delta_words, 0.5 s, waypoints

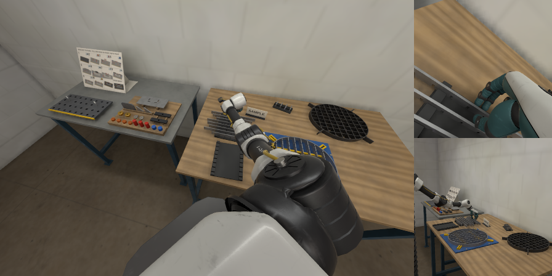R 181 663 719, -1 100 0, 27 0 96, 12, tips 14 34 124, 24 60 125, 7 61 126, -10 40 66, -22 39 59. Base. Head -38 52. Camera 698, 0 79 61, 100 0 0

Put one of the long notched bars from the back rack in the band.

R right 0 close 12t500507501i500492500m500494500r500500500l500500500 B500500500
